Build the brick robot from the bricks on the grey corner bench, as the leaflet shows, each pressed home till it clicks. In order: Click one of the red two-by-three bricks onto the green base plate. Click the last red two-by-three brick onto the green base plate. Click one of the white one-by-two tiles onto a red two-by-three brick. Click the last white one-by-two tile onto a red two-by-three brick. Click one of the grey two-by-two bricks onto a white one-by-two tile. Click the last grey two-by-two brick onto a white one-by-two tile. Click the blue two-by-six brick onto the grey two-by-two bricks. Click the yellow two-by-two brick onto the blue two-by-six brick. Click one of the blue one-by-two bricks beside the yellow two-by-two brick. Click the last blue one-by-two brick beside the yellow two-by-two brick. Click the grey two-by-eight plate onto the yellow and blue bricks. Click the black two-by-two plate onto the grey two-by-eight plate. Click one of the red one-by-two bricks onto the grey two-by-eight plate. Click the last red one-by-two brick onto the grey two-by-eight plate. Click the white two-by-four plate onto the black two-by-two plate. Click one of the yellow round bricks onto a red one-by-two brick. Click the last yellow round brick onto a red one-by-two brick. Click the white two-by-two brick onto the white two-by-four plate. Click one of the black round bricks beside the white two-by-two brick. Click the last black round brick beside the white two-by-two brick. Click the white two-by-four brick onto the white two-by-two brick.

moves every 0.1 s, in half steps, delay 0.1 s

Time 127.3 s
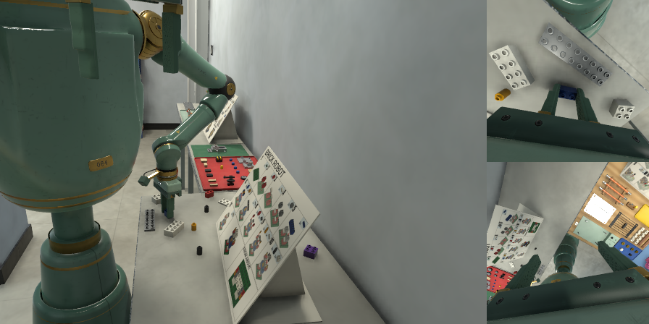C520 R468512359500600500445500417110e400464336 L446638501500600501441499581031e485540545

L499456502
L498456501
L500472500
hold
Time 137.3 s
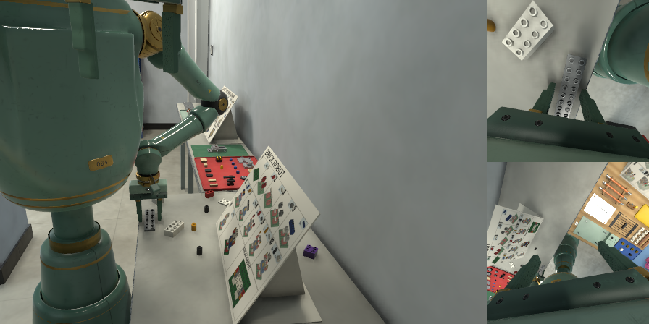C520 R468512359500600500445500417110e400464336 L434640493499600501403500476048e480552538

hold
L499500502500498500460
L500500500500498500460e506500495
L500500500500500500460
L500498500500502500490
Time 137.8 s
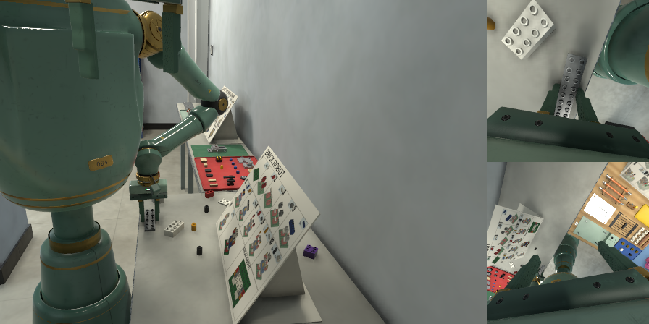C520 R468512359500600500445500417110e400464336 L434640493499600501403500475031e480552538

L500498500500500500490
L500500500500500500490
hold
hold
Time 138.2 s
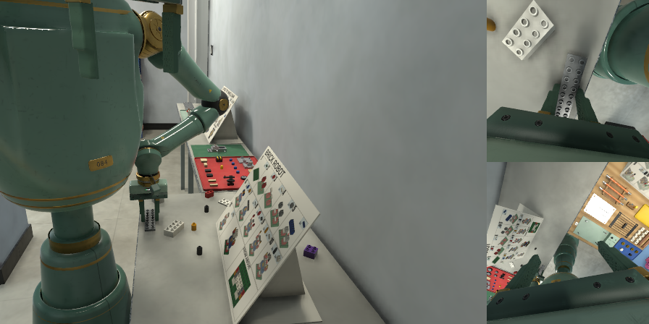C520 R468512359500600500445500417110e400464336 L434640493499600501403499476031e480552538

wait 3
L499484502
L499470502
L499460502
L498458499
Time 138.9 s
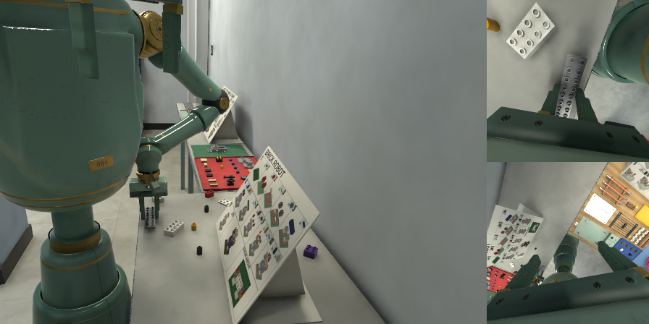C520 R468512359500600500445500417110e400464336 L434637493499600501403499476031e481551539

L498472499
hold
hold
L515482505
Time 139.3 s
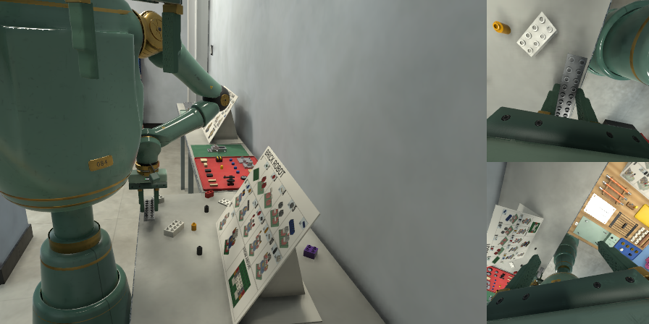C520 R468512359500600500445500417110e400464336 L434631493499600501403499476031e481549541

L532464512
L563458521
L588462528
L605468533500502500500
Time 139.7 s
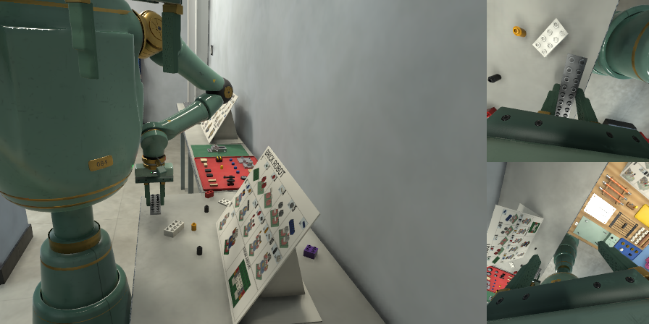C520 R468512359500600500445500417110e400464336 L441626495499600501403499476031e484541545

L609474535
L608478537
L607480540500502500500
L609480539
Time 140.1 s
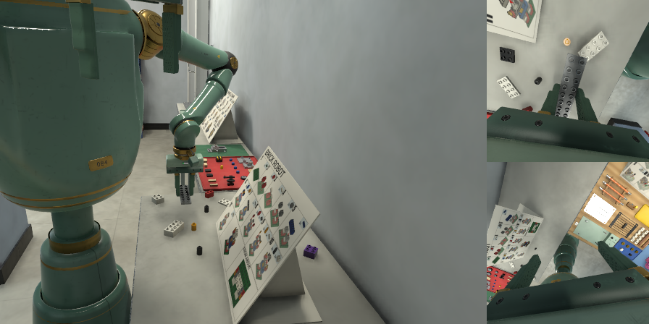C520 R468512359500600500445500417110e400464336 L466619503499600501403499477031e485516556

L608480537
L608480537501502498500
L607482538
L607484540
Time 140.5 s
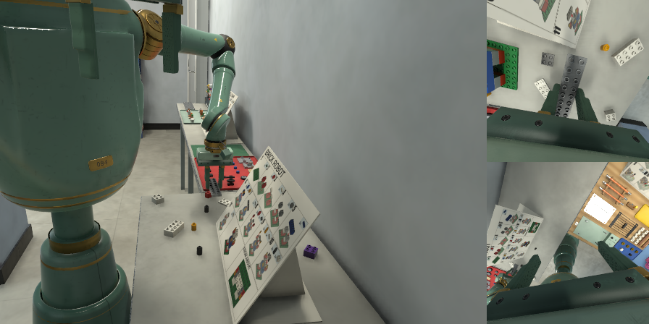C520 R468512359500600500445500417110e400464336 L489615511499600501402499478031e482507560

L607486538500502500500
L608488537
L606492536
L598498534501502498500
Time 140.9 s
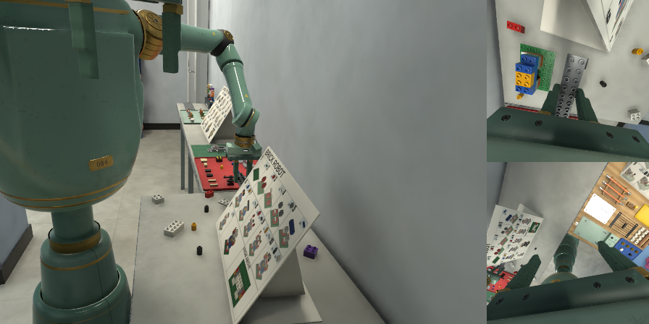C520 R468512359500600500445500417110e400464336 L508613518499600501402499479031e482506560

L583506531
L556516521
L531524514
L512522508
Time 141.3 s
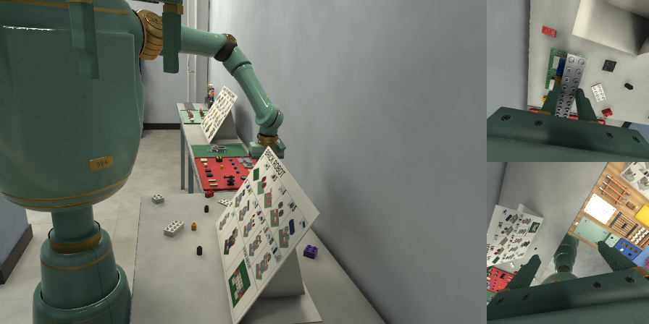C520 R468512359500600500445500417110e400464336 L526614524499600501402499480031e486509557

L503514503
hold
hold
hold
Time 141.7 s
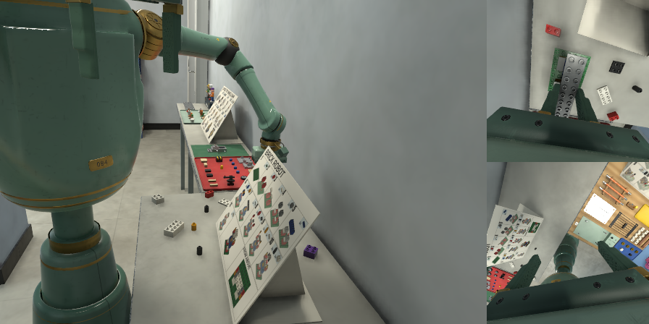C520 R468512359500600500445500417110e400464336 L528618525500600502402500480031e487512556

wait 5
L502504501499502502500
L504508501
L499506502
L497500503
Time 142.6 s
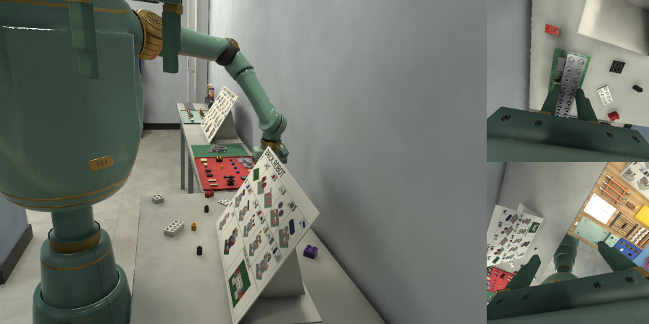C520 R468512359500600500445500417110e400464336 L528619525499600501402499480031e488512555

L498500499
L504500495
L504500493
hold
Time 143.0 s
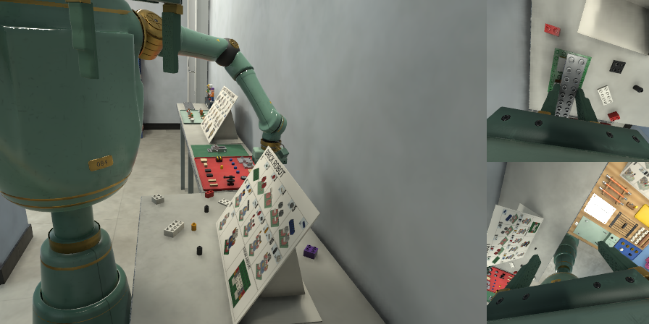C520 R468512359500600500445500417110e400464336 L528619525499600501402499480031e488513555

hold
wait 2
L500504500
L500510500
L500518500
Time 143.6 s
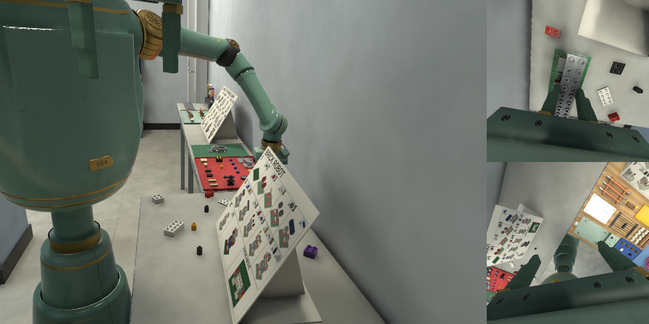C520 R468512359500600500445500417110e400464336 L528619525499600501402499480031e488513555

L500524500
L499524502500500500500
hold
hold
hold
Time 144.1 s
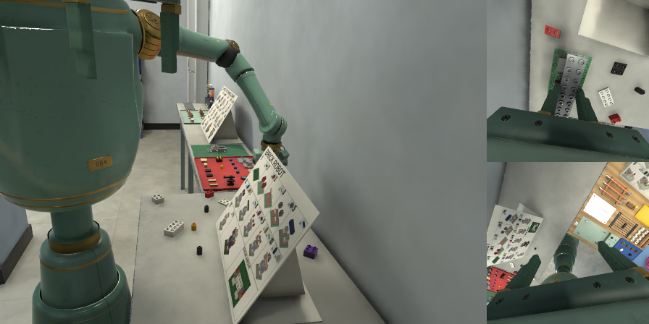C520 R467512359500600500445500417110e400464336 L528620525499600501402499481031e488514554

hold
L500508500
L500500500500500500517
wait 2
L498498499
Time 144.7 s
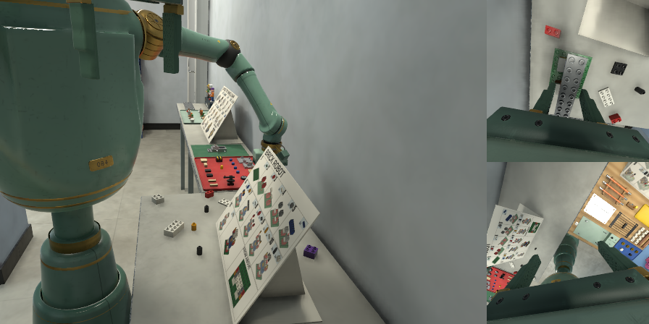C520 R468512359500600500445500417110e400464336 L529620525499600501402499481048e488513555

L498492499
L499474502
L498454501
L486454492496500499500
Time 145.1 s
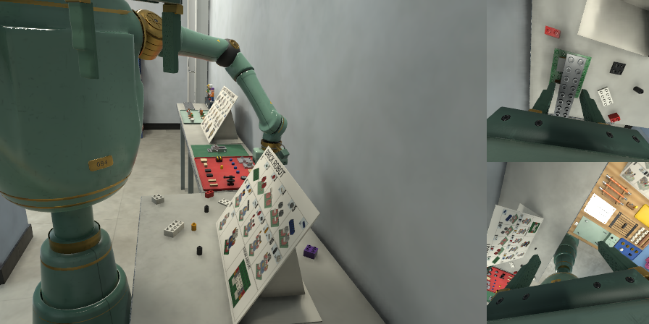C520 R468512359500600500445500417110e400464336 L529616525499600501402500480048e487510556

L469468478492498500500
L445498461488498498500
L424526446482498497500
L415544441478498496500
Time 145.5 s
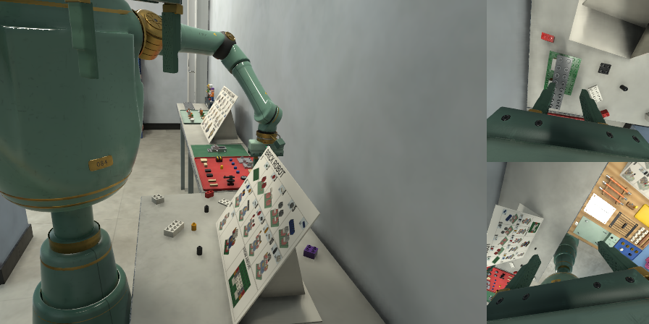C520 R468512359500600500445500417110e400464336 L520612519501600495402500480048e484507559

L415548441476498495500
L424550448478498496500
L437548460482498497500
L456544472488498498500
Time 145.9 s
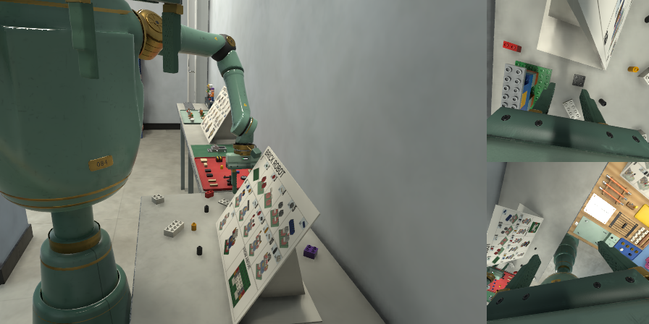C520 R468512359500600500445500417110e400464336 L506621509504598482402500478048e484510559

L477538485492500500500e513524485
L491522495
L499506498
hold
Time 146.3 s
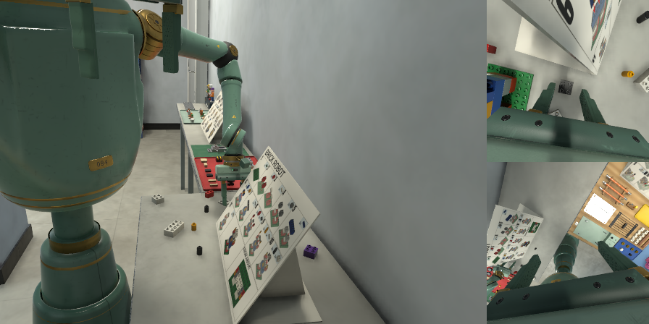C520 R468512359500600500445500417110e400464336 L500629505505597475402499478048e486515556

hold
hold
hold
L502516501
L502532501
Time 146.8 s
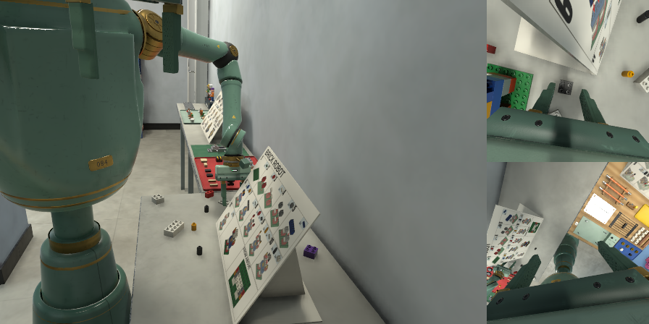C520 R468512359500600500445500417110e400464336 L499629505505597475402499478048e486515556

L500542500
L499540502
L499528502
L501514502
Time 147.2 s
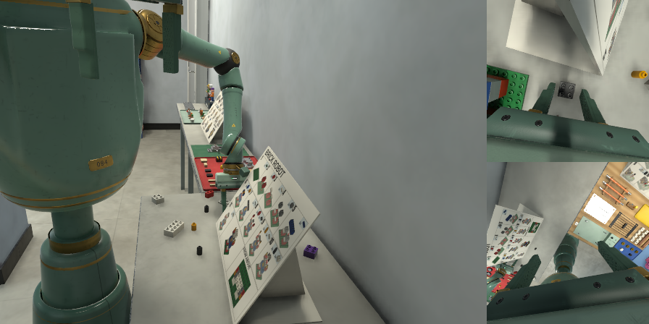C520 R468512359500600500445500417110e400464336 L500637505505597475402499478048e488521553

L501506502
L500502500
hold
L500500500501498498460
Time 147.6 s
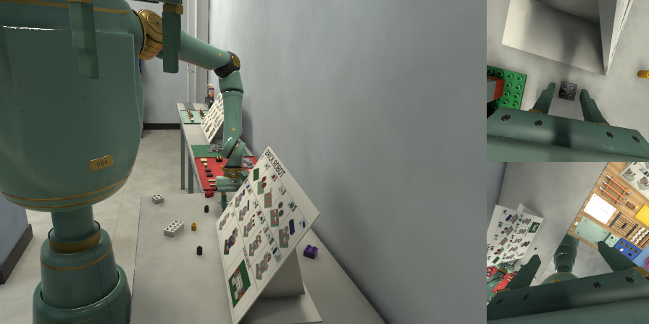C520 R468512359500600500445500417110e400464336 L500639505505597475402499478048e488522552

L500500500500498500460
L498498499500500500469
L500498500
hold
